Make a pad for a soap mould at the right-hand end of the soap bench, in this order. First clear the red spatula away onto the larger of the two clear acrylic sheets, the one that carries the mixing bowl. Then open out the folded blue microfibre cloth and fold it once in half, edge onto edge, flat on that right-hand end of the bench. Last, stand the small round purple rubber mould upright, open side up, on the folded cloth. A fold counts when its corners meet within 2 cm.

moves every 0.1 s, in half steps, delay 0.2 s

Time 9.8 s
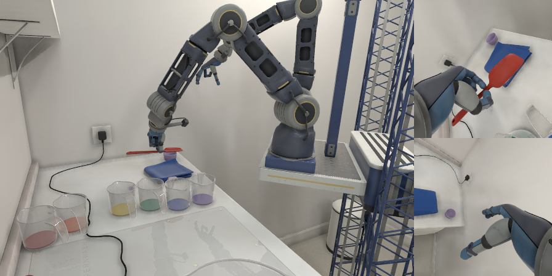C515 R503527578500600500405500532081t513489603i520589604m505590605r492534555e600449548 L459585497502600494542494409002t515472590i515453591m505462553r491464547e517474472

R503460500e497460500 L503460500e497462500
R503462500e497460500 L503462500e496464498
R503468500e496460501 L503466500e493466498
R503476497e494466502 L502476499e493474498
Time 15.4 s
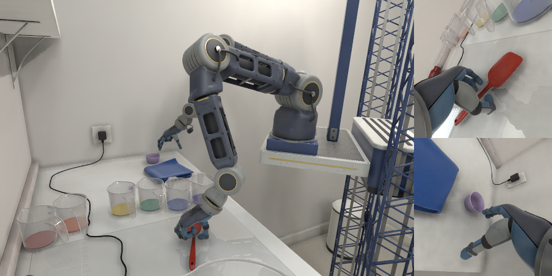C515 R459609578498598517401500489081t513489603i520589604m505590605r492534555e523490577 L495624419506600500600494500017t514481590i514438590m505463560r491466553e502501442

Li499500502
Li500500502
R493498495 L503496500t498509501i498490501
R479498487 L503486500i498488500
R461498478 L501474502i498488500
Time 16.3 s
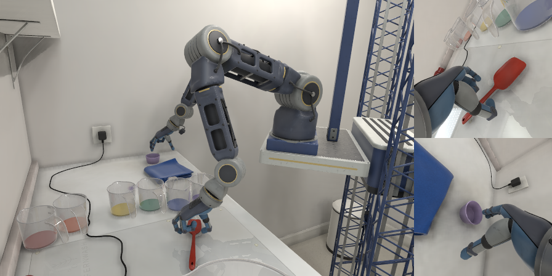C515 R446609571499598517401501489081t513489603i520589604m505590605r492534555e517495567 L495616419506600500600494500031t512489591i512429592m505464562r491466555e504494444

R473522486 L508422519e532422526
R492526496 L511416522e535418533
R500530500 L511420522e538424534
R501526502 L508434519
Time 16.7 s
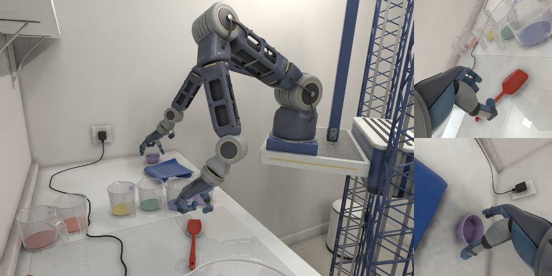C515 R438615568499598517401501489081t513489603i520589604m505590605r492534555e514503562 L496598423506600500600494500029t513489591i513431592m505464562r491466555e510478450

R501518502 L506454513
R502508499 L506472508
hold
hold
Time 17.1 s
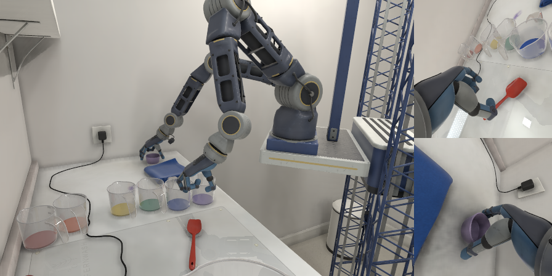C515 R438619568499598517401500489081t513489603i520589604m505590605r492534555e513507563 L497589425506600500600494500029t513489590i513431592m505464562r491466555e516467455

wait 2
Rt500505501i500493501m500494500
Rt500512501i500485501m500488500
Rt500513501m500488500
Rt500512500i500490500m500488500
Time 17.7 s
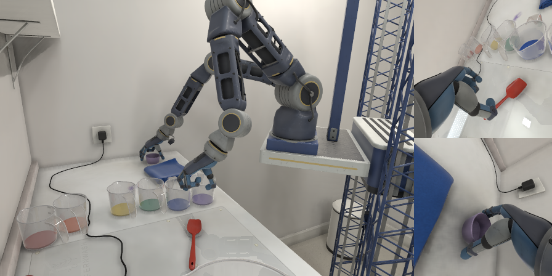C515 R438619568498598517401500489075t513495604i520581606m505584605r492534555e513507563 L497589425506600500600494500029t513489590i513431592m505464562r491466555e516467455

Rt500503500i500499500m500498500
Rt500506500i500497500m500498500r500500499
Rt500510500i500495500m500497499r500500497
hold
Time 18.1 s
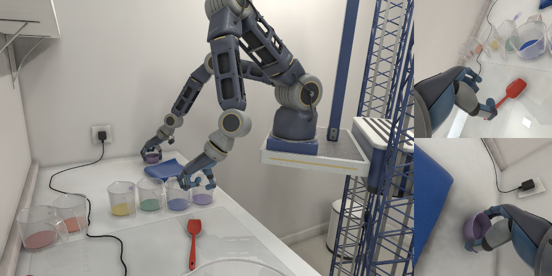C515 R438619568498598517401500489060t513503604i520574605m505576605r492534555e513507563 L497589425506600500600494500029t513489590i513431592m505464562r491466555e516467455

R501498502t501512500i499492500m500493500
Ri499491500m500493500r500500498
R503498500r500500498
Rt501511500r500500498
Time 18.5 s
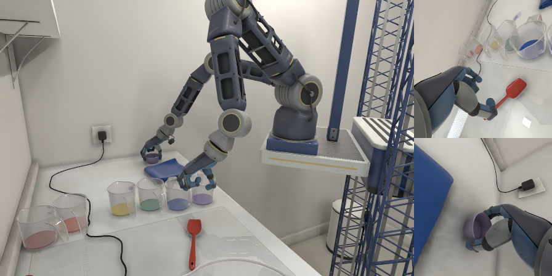C515 R438619568498598517401500489055t513506604i520573605m505574605r492534552e513507563 L497589425506600500600494500029t513489590i513431592m505464562r491466555e516467455

Rr500500498
R501496502
R499484508r500501498
R496470521
R491476546t500512499i500493499m500495499r500501498
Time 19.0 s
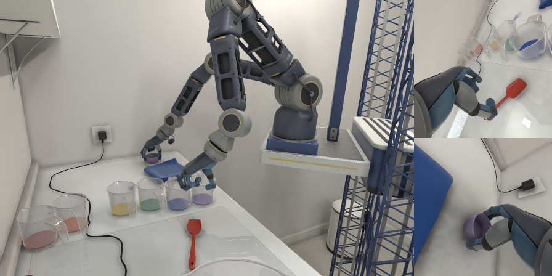C515 R438618569498598517401500489052t513507605i520571606m505572605r492534549e513506563 L497589425506600500600494500029t513489590i513431592m505464562r491466555e516467455

R483492568
R484502565
R488506549t501510500i500495500r500501499
R494514528t501507500i500496500m500497500
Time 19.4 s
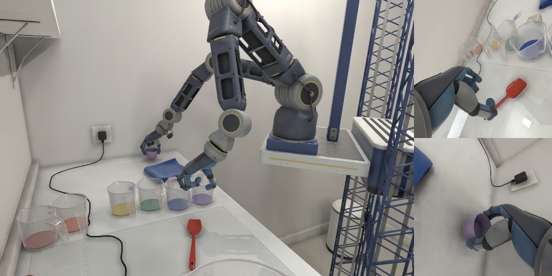C515 R435616581499598517401501489050t513508605i520570605m505571605r491535547e515508572 L497589425506600500600494500029t513489590i513431592m505464562r491466555e516467455

R500520510t501504500i500497500m500498500r500501500
R501514502500500503500t500503500i500498500m500499500r500500502
Rt500502500r500499503
R503498500r500499503
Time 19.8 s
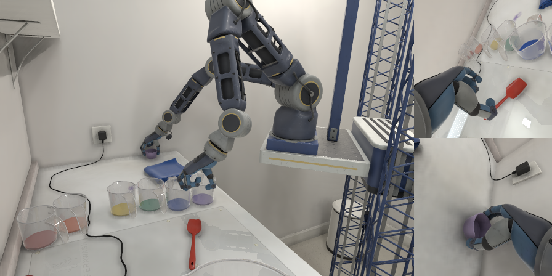C515 R434619584498598517401500489051t513508605i520570605m505571605r491536547e515512575 L497589425506600500600494500029t513489590i513431592m505464562r491466555e516467455

hold
Rt500503500
Rt500501500i500499500m500499500r500500499
Rt500499500i500501500m500501500
Rt500497500i500503500m500503500
Rt500495500i500505500m500506500
Rt500484499i500516500m500516500r500499503
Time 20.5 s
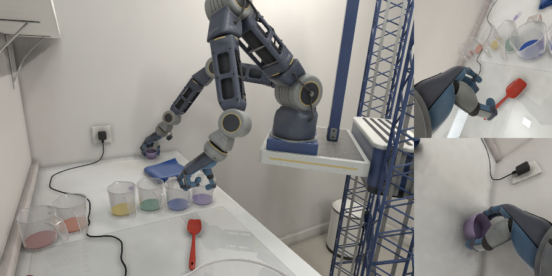C515 R434619584498598517401500489053t513506605i520571605m506572605r492535549e515512575 L497589425506600500600494500029t513489590i513431592m505464562r491466555e516467455

Rm500515500r500499504
Rr500499505
Ri500503499
Rr500500502
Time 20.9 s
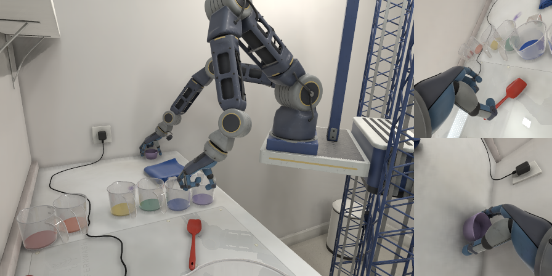C515 R434619584498598517401499489081t513491604i520587605m506588605r492534552e515512575 L497589425506600500600494500029t513489590i513431592m505464562r491466555e516467455

Rr500500501
Rr500500501
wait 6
R503478500t500516501i500488501m500488500
R503454500
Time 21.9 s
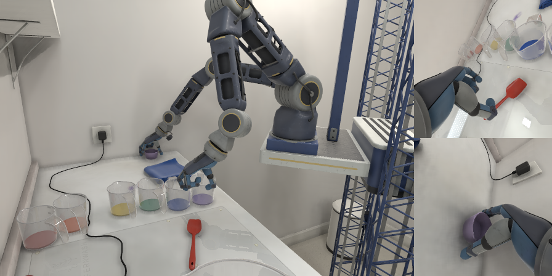C515 R434619584498598517401499489081t513490603i520588605m506589605r492534555e515512575 L497589425506600500600494500029t513489590i513431592m505464562r491466555e516467455

R506432495t500514501i500489500m500488500
R513420487t500507500i500495500m500488500
R532430466494506502500t500498500i499503500m500488500
R552452447489512506500t500506500i499499500m500501500
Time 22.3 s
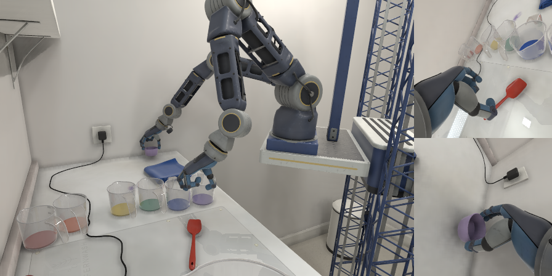C515 R436604582497599517401499490060t513503605i521577605m505573605r492534555e517500573 L497589425506600500600494500029t513489590i513431592m505464562r491466555e516467455

R562470434489514509500t500512500i499497500m500503500r500500498
R567482430491514508500t500518499i500493500m500501499
R568488429491514508500t500512499m500496499r500500497
R568490429489514509500t500509499i500494500m500489499e513468484
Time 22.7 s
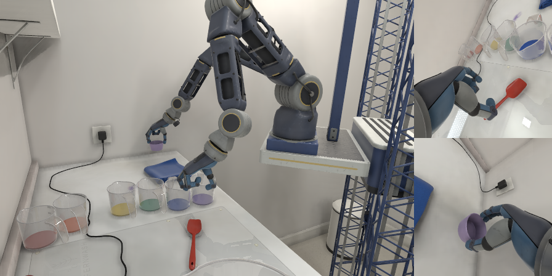C515 R449598567492599510400492501054t513510604i520574606m505578605r492534554e522486568 L497589425506600500600494500029t513489590i513431592m505464562r491466555e516467455

R567494427489514509500t500508500m500486499r500500498e510478487
R567500430489514509500t500509500r500500498
R568508429492510506500t501510499r500500498
R567516430497504505500
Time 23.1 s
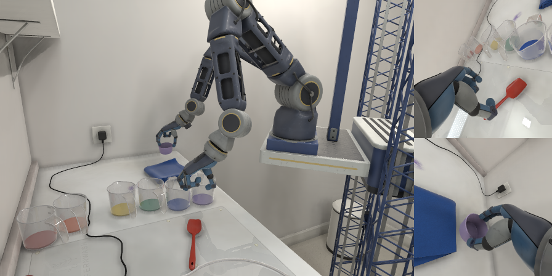C515 R461598553487599503402486511052t513509605i520571606m505576606r492534551e524481565 L497589425506600500600494500029t513489590i513431592m505464562r491466555e516467455

R564524430499500506500t501511499m500490498r500500498
R562530431501500507500
R560532435
R555530444501500504500t500510499r500501498
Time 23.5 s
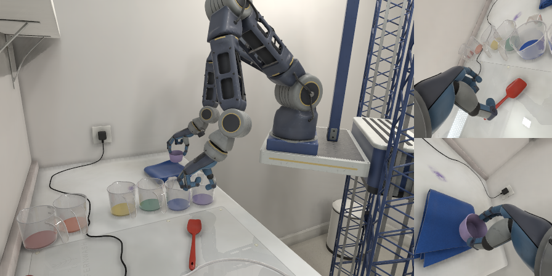C515 R475603537482598502403482513050t513510604i520570606m505575606r492534549e520484556 L497589425506600500600494500029t513489590i513431592m505464562r491466555e516467455

R541522459501500504500t500512499i500498500m500489498
R527514473t500510499i500494500m500494500r500501499
R514506486t500508499i500493499m500496500r500501499
Rt499500501i500491500m500497501r500499508
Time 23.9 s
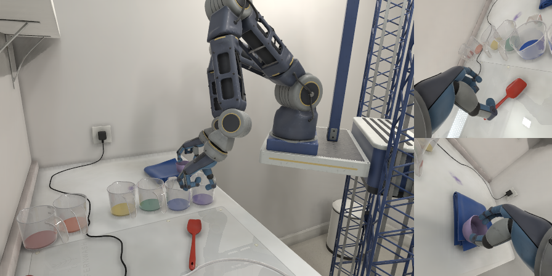C515 R484608527480598503403479513030t513523603i520566606m505564604r492535547e517490549 L497589425506600500600494500029t513489590i513431592m505464562r491466555e516467455

Ri500495500m500497501
Ri500496500m500497501
R503498500t500498500i500499500m500498500
R503496500t500499500m500501500
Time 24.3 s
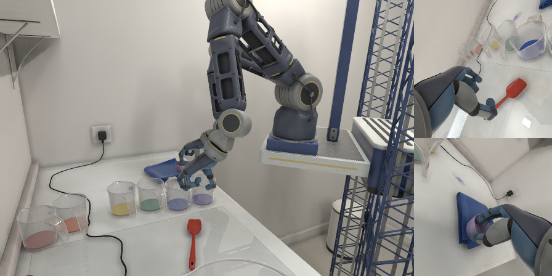C515 R484609527480598503403479513026t513522604i520560605m505560605r492534555e517491548 L497589425506600500600494500029t513489590i513431592m505464562r491466555e516467455

R501490502t500492501i501508501m500509501
R500484503t500478501i500519501m500521501
R498482504t500472499i500527499m500526500
R497484505502498499500t500476498i500519499m500520499
R495488507503492495500i500511498
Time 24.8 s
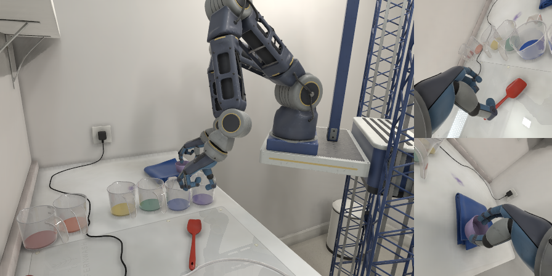C515 R484606528480598503403479513063t512503606i520578607m505579606r492534555e518488548 L497589425506600500600494500029t513489590i513431592m505464562r491466555e516467455

R492492506504488489500
R489494506505488488500
R488496507505488491500
R489498506505488491500
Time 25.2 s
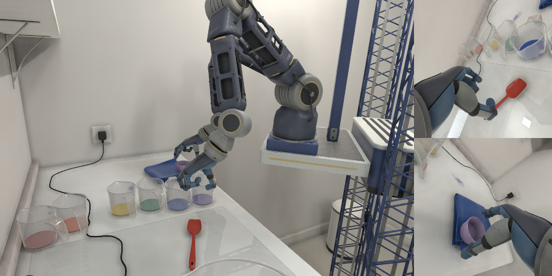C515 R482604529485599504401485506081t512490603i520588605m505589605r492534555e520484550 L497589425506600500600494500029t513489590i513431592m505464562r491466555e516467455

R489498506504488489500
R489498506504490489500
R491498508505490491500
R489498506505488491500
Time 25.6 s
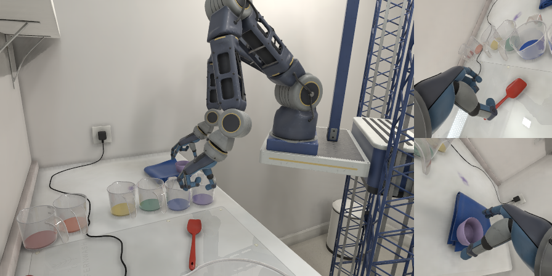C515 R479604530493600507400494496081t512489603i520589604m505589605r492534555e521482550 L497589425506600500600494500029t513489590i513431592m505464562r491466555e516467455

R491498505505490491500
hold
hold
R501500502
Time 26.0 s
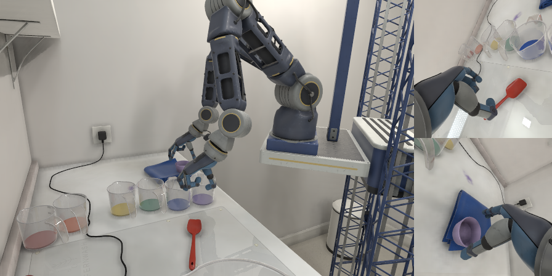C515 R477605532499599511401500489081t512489603i520589604m505589605r492534555e522480549 L497589425506600500600494500029t513489590i513431592m505464562r491466555e516467455

R501510502
R503522500503498500500
R503530500
R504532499503500500500
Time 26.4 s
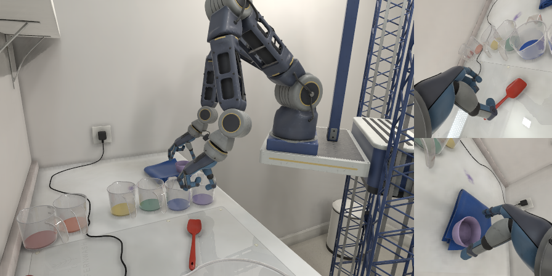C515 R477607532499599511401500489081t512489603i520589604m505589605r492534555e521483549 L497589425506600500600494500029t513489590i513431592m505464562r491466555e516467455

R503528500
R503524500503500500500
R504514502
R503502500501500502500
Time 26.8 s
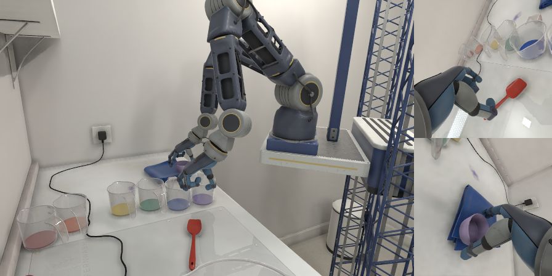C515 R477613532499599513401500489081t512489603i520589604m505589605r492534555e518489547 L497589425506600500600494500029t513489590i513431592m505464562r491466555e516467455

hold
hold
Rt500509501i500495501m500494500
Rt500517501i500488501m500488500
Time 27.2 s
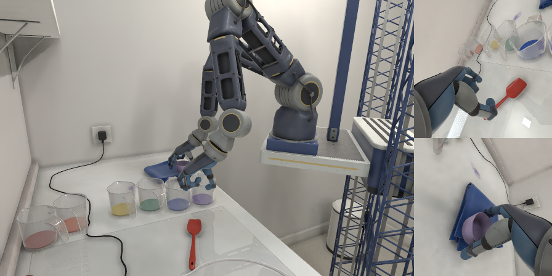C515 R478614532498599514401500489081t512489603i520589604m505589605r492534555e517489547 L497589425506600500600494500029t513489590i513431592m505464562r491466555e516467455

Ri500487501m500488500
Rt500507500i500489500m500488500
Rt500502500i500497500m500495500
Ri500503500m500495500
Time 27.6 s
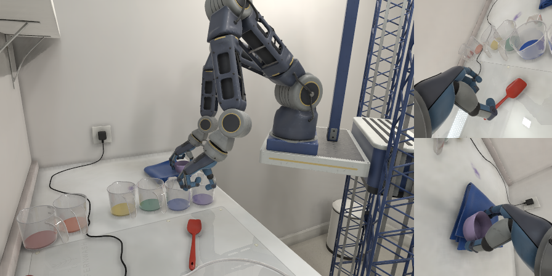C515 R478614532498599514401500489059t513503604i520575606m505575605r492534555e518489547 L497589425506600500600494500029t513489590i513431592m505464562r491466555e516467455

Rt500508500i500501500m500499500
Rt500513500i500497500m500498500r500500498
Rt501516499i499493500m500495499
Rr500500497
Rt501512499m500493499
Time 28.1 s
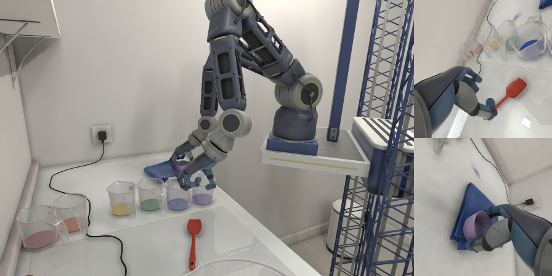C515 R478614532498599514401500489056t513507604i520575606m505575605r492534554e518489547 L497589425506600500600494500029t513489590i513431592m505464562r491466555e516467455

Ri500495500r500500498
Rr500500498
hold
Rt500511499r500500498
R501496502
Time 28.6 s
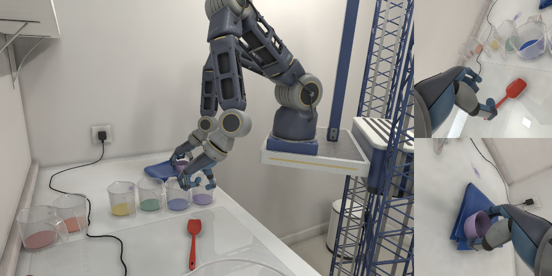C515 R478614532498599514401500489052t513509604i520574605m505573605r492534550e518489547 L497589425506600500600494500029t513489590i513431592m505464562r491466555e516467455

R500478503t500509500m500495500r500501498
R497460505t500508500i500497500m500496500r500501498
R487456519t500506500i500498500
R474462534t500505500r500501499
R458476553m500497500
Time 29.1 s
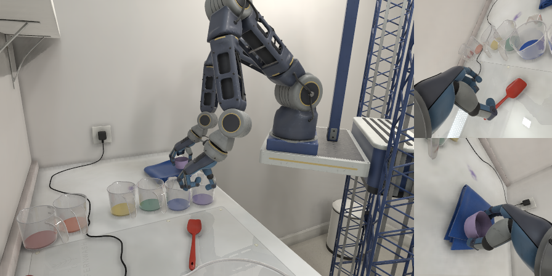C515 R476608534498599514401500489051t513510604i520573605m506573605r492535548e520484548 L497589425506600500600494500029t513489590i513431592m505464562r491466555e516467455

R445490568i500499500
R440498575t500507499i500497500m499495499
R438498576t500508499i500496500
R437498575
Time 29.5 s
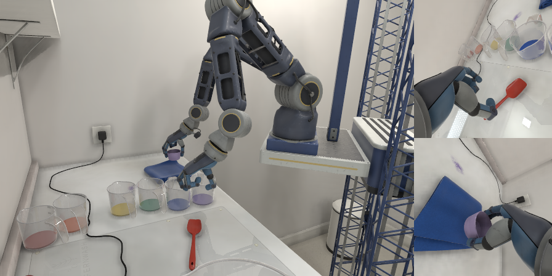C515 R463605550499599514401500489051t513510604i520573605m505573605r492536547e521484557 L497589425506600500600494500029t513489590i513431592m505464562r491466555e516467455

R439500573t499507500i500497500m500497500
R440500575t499505500i500498500r500500501
R440500575t499504500i500499500m500498500r500500502
R439510573t500503500m500498500r500499502
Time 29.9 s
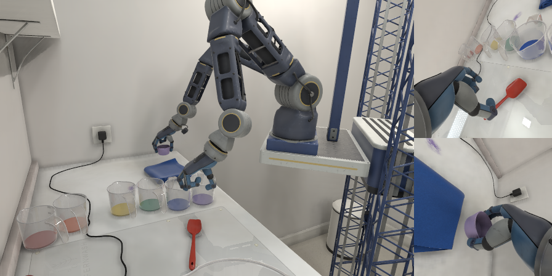C515 R450606564499599514401500489050t512510604i520573605m505573605r492536548e519490566 L497589425506600500600494500029t513489590i513431592m505464562r491466555e516467455

R441522569m500497500r500499502
R451536561t501504500
R462542549t501506500i500498500m500496500
R477538532
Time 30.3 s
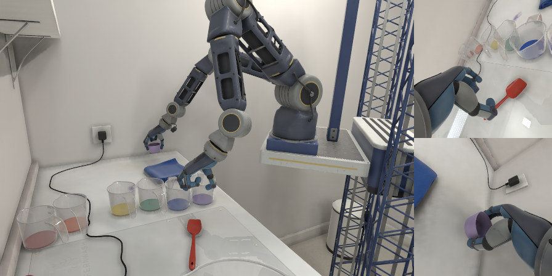C515 R438611579499599514401500489051t512509605i520573605m505572605r492535550e517502575 L497589425506600500600494500029t513489590i513431592m505464562r491466555e516467455

R487530516t500507499r500501499
R495524507
R500520503
R503510500t500505500m500497500
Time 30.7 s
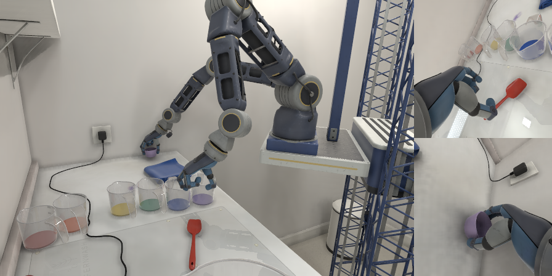C515 R434619584499599514401500489051t512510604i520573605m505572605r492535549e516512577 L497589425506600500600494500029t513489590i513431592m505464562r491466555e516467455

Rt500504500i500499500m500498500r500499501
Rt500503500
Rm500499500r500499502
Rt500502500i500499500
Rt500501500i500499500r500501500
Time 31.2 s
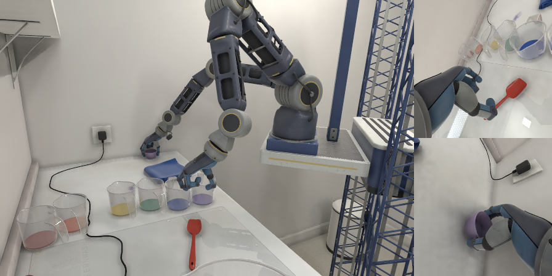C515 R434620584498599514401500489051t512509604i520573605m505573605r492534551e515514578 L497589425506600500600494500029t513489590i513431592m505464562r491466555e516467455

Rt500499500i500501500m500501500r500501499
Rt500497500i500503500m500503500
Rt500495500i500506500m500505500r500500499
Rt500484500i500511501m500515500r500499502
R500498500i500509500m500511500r500499504
